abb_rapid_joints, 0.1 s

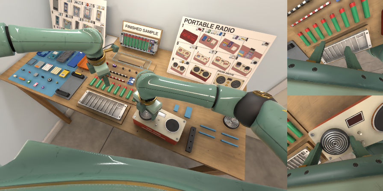R joints 61 5 -90 87 90 -104 149, 365 43 81, 0 0 -100, -55 -83 0, 71. L joints 85 46 -105 95 104 -82 24, 468 256 139, 1 0 -100, -79 -62 -1, 50. Torso joints 416. Base. Camera 109 12 638, 52 9 -85, 17 -98 0
T_ROB_R: MoveAbsJ [60.6,4.7,-89.5,86.6,89.8,-104.1,149.2], vmax, fine, tool0;
T_ROB_R: g_MoveTo 70.9;
T_ROB_L: MoveAbsJ [85.0,46.1,-105.0,95.4,104.3,-82.1,23.6], vmax, fine, tool0;
T_ROB_L: g_MoveTo 50.5;
Set_torso [416.2];
Set_base [0.0,0.0,0.0];

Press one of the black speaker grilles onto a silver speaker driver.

T_ROB_R: MoveAbsJ [60.8,4.5,-89.6,86.5,90.1,-104.4,149.7], vmax, fine, tool0;
T_ROB_R: g_MoveTo 60.8;
